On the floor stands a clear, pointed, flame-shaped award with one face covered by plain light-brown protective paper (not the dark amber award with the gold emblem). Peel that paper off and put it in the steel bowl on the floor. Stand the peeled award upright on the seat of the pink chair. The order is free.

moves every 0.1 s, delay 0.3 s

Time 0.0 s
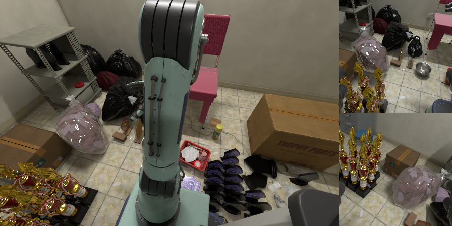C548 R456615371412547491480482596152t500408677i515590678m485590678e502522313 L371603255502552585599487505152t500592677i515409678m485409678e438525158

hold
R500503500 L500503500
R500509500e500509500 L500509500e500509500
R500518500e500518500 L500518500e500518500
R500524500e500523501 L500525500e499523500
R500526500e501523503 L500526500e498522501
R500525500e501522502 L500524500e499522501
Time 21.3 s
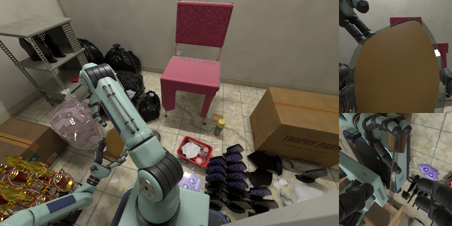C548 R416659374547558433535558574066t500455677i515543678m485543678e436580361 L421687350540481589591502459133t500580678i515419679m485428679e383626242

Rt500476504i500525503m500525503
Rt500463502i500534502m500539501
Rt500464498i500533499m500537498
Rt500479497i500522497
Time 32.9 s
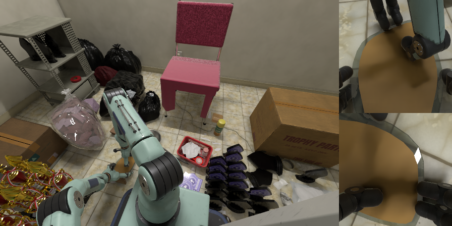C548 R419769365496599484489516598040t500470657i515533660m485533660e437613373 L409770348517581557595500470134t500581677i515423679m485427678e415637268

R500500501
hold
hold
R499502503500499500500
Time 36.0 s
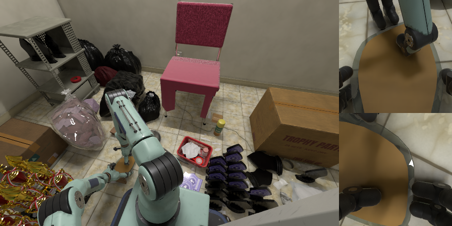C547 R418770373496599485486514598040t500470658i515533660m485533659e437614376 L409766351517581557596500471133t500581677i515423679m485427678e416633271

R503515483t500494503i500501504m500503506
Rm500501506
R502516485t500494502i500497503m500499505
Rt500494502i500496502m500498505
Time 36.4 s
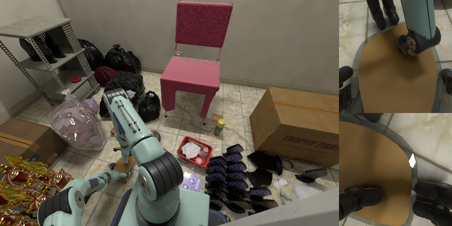C547 R418769372496599487486513598044t500470659i515537661m485537661e436613375 L409766351517581557596500471133t500581677i515423679m485426678e416633271

Rt500494502i500495502m500496505
Ri500494502m500495505
R503516483i500494501m500494504
R503515481i500495501
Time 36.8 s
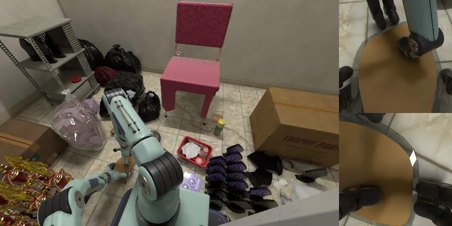C547 R418769372496599487486512598047t500468659i515537662m485537661e436613375 L409766351517581557596500471133t500581677i515423679m485426678e416633271

R504514480i500496501m500494504
R504513479t500496501i500495500m500495503
R504513478i500494500
R504512478t500498501i500493499m500493502
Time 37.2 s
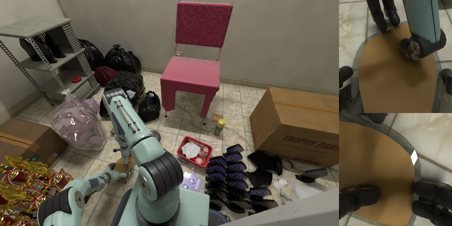C547 R418769371496599487485512598046t500466659i515534662m485535661e436612375 L409766350517581557596500471133t500581677i515423679m485427678e416633271

Ri500491499m500491502
R503513481t500501500i500489498m500490501 L500501503
Ri500488497m500489501
Rt500501500i500487497m500488500
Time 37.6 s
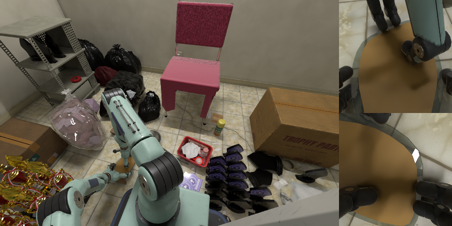C548 R418772367496599487486512598051t500464660i515537662m485537662e435616372 L409770348517581556595500470134t500581677i515424679m485427678e415637269

Rt500501500i500486496m500487500
R503504485t500501500i500485496m500486500
R503489491t500501500i500485496m500486500 Lt500464503i500524503m500527501
R503483495t500501499i500484494m500485498
R501487496i500483492m500484496
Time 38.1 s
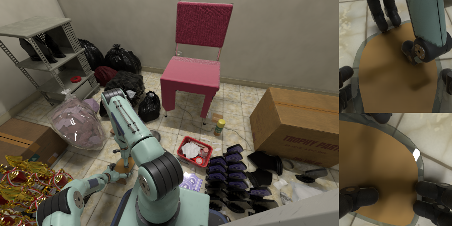C548 R418772367496599487486512598048t500465659i515536662m485536661e435615372 L409770348517581556595501470134t500582677i515424679m485427678e414636268

Ri500483490m500485494
R500498493i500483489m500485494
Ri500483488m500485493
hold
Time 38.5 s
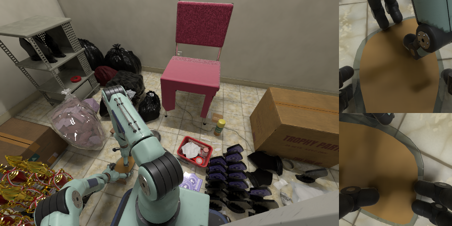C548 R419767368497599484485516598046t500466659i515535664m485534664e437611375 L409768349517581557595502469134t500584676i515425678m485429678e415634270

Ri500484488m500486494
Ri500484488
L502506504
Ri500484488m500487495 L502508504
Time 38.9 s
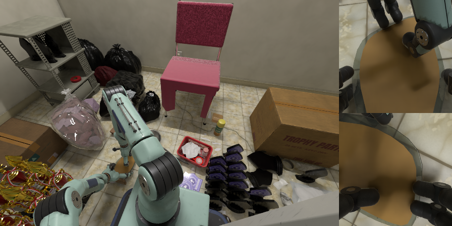C548 R419768367497599483486516598043t500466658i515533662m485532661e437612373 L409769347518580557595502468134t500584676i515425678m485429678e414636268

R501497491 L502509504
Ri500484487 L502510503
R500497491
hold
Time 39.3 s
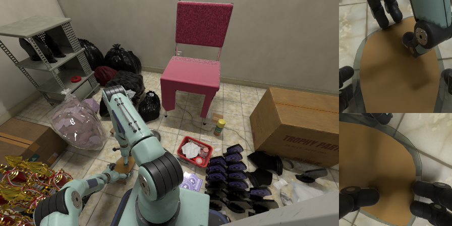C548 R419768367497599483486516598043t500466658i515532662m485532660e437612373 L409769347518580557595502468134t500584676i515425678m485430678e414636268

Ri500484486 L501508503
hold
Ri500484486m500488498
Ri500484486m500489499 L501507503
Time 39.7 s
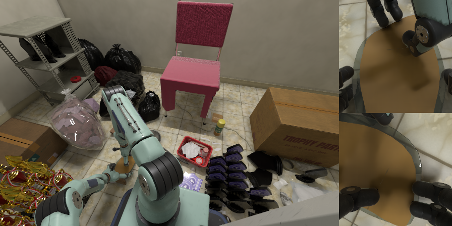C548 R419768367498599483486516598043t500466658i515532662m485531658e436612373 L409770348518580557595502468134t500584676i515425678m485430678e414637268

R500498491498500501500m500489500
R499498492498500500500
R498497493497501497500m500490501
R498496495496502493500
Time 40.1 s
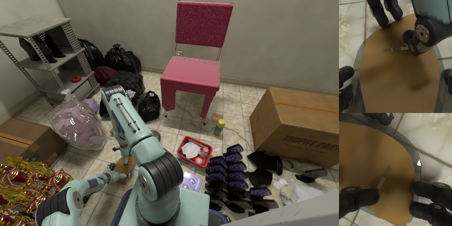C548 R419768367499599483486517598042t500466658i515532661m485530657e436612372 L409770348518580557595501468134t500584676i515425678m485430678e414637268

R497496497494502491500m500491502e488506492
R497495499491502490500
R496495500488503491500m500494503
R496494501486504493500i500487488m500496503
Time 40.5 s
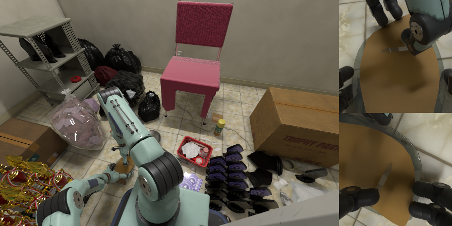C548 R419767367507598479489521597041t500466658i515531660m485528657e430614368 L409770348518581557595502468134t500584676i515425678m485430678e414637268

R497494502484505495500i500488489m500499504
R497493502483505496500m500501504
R497493502484505497500i500489490m500503504
R498494501486505497500m500506504
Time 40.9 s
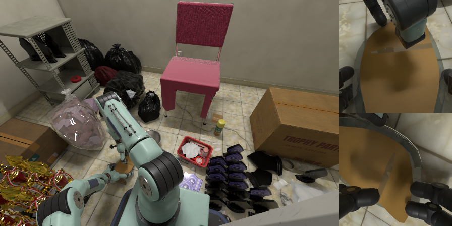C548 R418765368520589460498542591037t500466658i515529659m485524658e431623369 L409770348517581557595502469134t500584676i515425678m485430678e415637268

R498495501488504498500i500488491m500508505
R499497501491503499500m500509505
Ri500502503m500506501
R500500501498501500500i500509508m500502498
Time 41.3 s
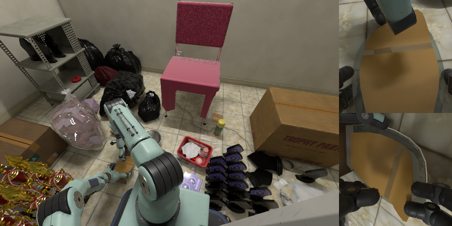C548 R417763369522578441506559581036t500466658i515524653m485526661e434635371 L409770348517581557595502470133t500583676i515425678m485430678e415637268

Ri500511508
Ri500508505m500500498
hold
Rt500507505i500492504
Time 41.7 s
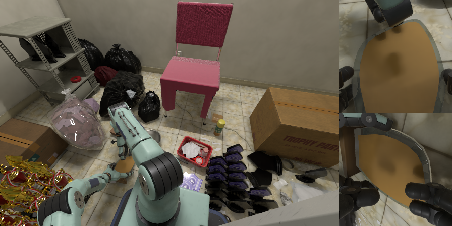C548 R417762369521575438507562578040t500467658i515526657m485531661e436638371 L409770349516581557596502470133t500583676i515425678m485430678e415637268

Rt500513504i500497504
Rt500514502i500499504
Rt500509501i500505505
Ri500506505
